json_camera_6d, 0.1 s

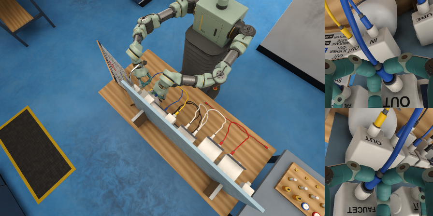R -119 -153 1076, 15 65 74, 69 47 -56, 8, tips 0 -14 133, 9 8 132, -3 10 131. L -38 -90 1052, -29 28 92, 68 73 -1, 8, tips 0 15 133, 9 -7 132, -3 -9 131. Base. Camera 1301, -5 -33 -94
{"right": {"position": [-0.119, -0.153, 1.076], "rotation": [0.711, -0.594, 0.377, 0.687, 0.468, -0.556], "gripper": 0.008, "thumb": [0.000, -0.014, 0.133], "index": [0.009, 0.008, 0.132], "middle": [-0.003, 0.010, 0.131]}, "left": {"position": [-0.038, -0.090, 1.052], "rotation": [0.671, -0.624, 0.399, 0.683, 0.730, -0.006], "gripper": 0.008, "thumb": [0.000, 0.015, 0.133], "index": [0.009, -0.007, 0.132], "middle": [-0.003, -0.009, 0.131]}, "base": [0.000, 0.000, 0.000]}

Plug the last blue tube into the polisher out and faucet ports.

{"right": {"position": [-0.125, -0.147, 1.075], "rotation": [0.716, -0.585, 0.381, 0.683, 0.473, -0.557], "gripper": 0.000, "thumb": [0.000, 0.001, 0.123], "index": [-0.006, -0.003, 0.118], "middle": [0.007, -0.003, 0.118]}, "left": {"position": [-0.043, -0.084, 1.050], "rotation": [0.663, -0.620, 0.419, 0.685, 0.729, -0.005], "gripper": 0.000, "thumb": [0.000, -0.001, 0.123], "index": [-0.006, 0.004, 0.119], "middle": [0.007, 0.004, 0.119]}, "base": [0.000, 0.000, 0.000]}
